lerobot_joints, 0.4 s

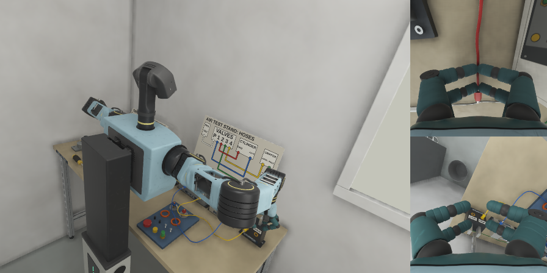R joints 58 122 -66 132 -81 76 73, 270 -449 221, 0 0 -100, -50 87 0, 22, tips 19 -19 109, 19 19 109, -19 19 109, -19 -19 109. L joints 75 92 -113 106 78 -54 -166, 327 461 19, 0 0 -100, 100 -7 0, 0, tips 19 6 110, 19 -8 110, -19 -7 110, -19 7 110. Torso joints 829. Base. Camera -439 -681 856, 72 57 -39, 66 -73 15
{"right_j1.pos": 57.7, "right_j2.pos": 121.5, "right_j3.pos": -66.4, "right_j4.pos": 131.5, "right_j5.pos": -81.0, "right_j6.pos": 75.8, "right_j7.pos": 72.6, "right_grip.pos": 19, "right_thumb_x.pos": 18.6, "right_thumb_y.pos": -18.8, "right_thumb_z.pos": 108.9, "right_index_x.pos": 18.6, "right_index_y.pos": 19.1, "right_index_z.pos": 109.2, "right_middle_x.pos": -18.6, "right_middle_y.pos": 19.0, "right_middle_z.pos": 109.0, "right_ring_x.pos": -18.6, "right_ring_y.pos": -19.1, "right_ring_z.pos": 109.3, "left_j1.pos": 75.5, "left_j2.pos": 91.7, "left_j3.pos": -112.8, "left_j4.pos": 106.2, "left_j5.pos": 78.4, "left_j6.pos": -54.0, "left_j7.pos": -165.8, "left_grip.pos": 0, "left_thumb_x.pos": 18.6, "left_thumb_y.pos": 5.7, "left_thumb_z.pos": 110.2, "left_index_x.pos": 18.6, "left_index_y.pos": -8.3, "left_index_z.pos": 110.0, "left_middle_x.pos": -18.6, "left_middle_y.pos": -7.5, "left_middle_z.pos": 110.3, "left_ring_x.pos": -18.6, "left_ring_y.pos": 6.8, "left_ring_z.pos": 110.1, "t1.pos": 828.7, "forward.pos": 0.0, "left.pos": 0.0, "turn_left.pos": 0.0}

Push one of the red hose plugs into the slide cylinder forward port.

{"right_j1.pos": 57.7, "right_j2.pos": 121.5, "right_j3.pos": -66.5, "right_j4.pos": 131.5, "right_j5.pos": -81.0, "right_j6.pos": 75.8, "right_j7.pos": 72.6, "right_grip.pos": 20, "right_thumb_x.pos": 18.6, "right_thumb_y.pos": -18.9, "right_thumb_z.pos": 108.9, "right_index_x.pos": 18.6, "right_index_y.pos": 19.7, "right_index_z.pos": 109.3, "right_middle_x.pos": -18.6, "right_middle_y.pos": 18.6, "right_middle_z.pos": 109.3, "right_ring_x.pos": -18.6, "right_ring_y.pos": -18.8, "right_ring_z.pos": 109.5, "left_j1.pos": 76.1, "left_j2.pos": 92.9, "left_j3.pos": -111.8, "left_j4.pos": 107.6, "left_j5.pos": 78.5, "left_j6.pos": -55.7, "left_j7.pos": -165.9, "left_grip.pos": 0, "left_thumb_x.pos": 18.6, "left_thumb_y.pos": 1.8, "left_thumb_z.pos": 107.6, "left_index_x.pos": 18.6, "left_index_y.pos": -4.2, "left_index_z.pos": 107.9, "left_middle_x.pos": -18.6, "left_middle_y.pos": -3.7, "left_middle_z.pos": 107.6, "left_ring_x.pos": -18.6, "left_ring_y.pos": 2.4, "left_ring_z.pos": 106.9, "t1.pos": 828.7, "forward.pos": 0.0, "left.pos": 0.1, "turn_left.pos": 0.0}
